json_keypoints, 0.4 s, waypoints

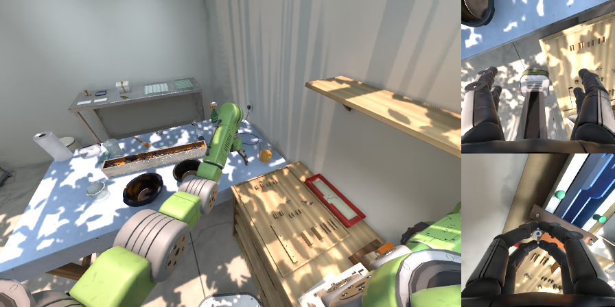R 263 -704 170, 0 -1 -100, -75 66 0, 0, tips 18 -7 147, 18 8 146, -18 7 146, -18 -7 146. L 636 -38 293, 0 0 -100, 0 -100 0, 126, tips 18 74 147, 18 -74 147, -18 -74 147, -18 74 147. Base. Camera 117 -8 833, 73 -4 -69, -6 -100 0
{"right": {"points": [263.7, -703.5, 290.5, 271.0, -710.8, 170.5, 255.9, -697.6, 170.4], "thumb": [18.5, -6.8, 146.8], "index": [18.4, 7.6, 146.5], "middle": [-18.4, 6.8, 146.0], "ring": [-18.4, -7.3, 146.0]}, "left": {"points": [635.8, -38.2, 413.0, 635.6, -111.1, 292.9, 635.6, 35.0, 293.2], "thumb": [18.4, 74.0, 146.6], "index": [18.4, -74.1, 146.5], "middle": [-18.4, -74.1, 146.5], "ring": [-18.4, 74.1, 146.5]}, "base": [0.0, 0.0, 0.000]}

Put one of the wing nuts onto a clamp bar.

{"right": {"points": [248.0, -720.6, 286.9, 255.3, -728.0, 167.0, 240.2, -714.8, 166.9], "thumb": [17.7, 1.0, 142.8], "index": [19.4, -5.1, 140.2], "middle": [-17.4, -1.4, 142.2], "ring": [-17.4, 0.2, 142.7]}, "left": {"points": [635.8, -37.9, 413.0, 635.7, -110.9, 292.9, 635.7, 35.2, 293.0]}}
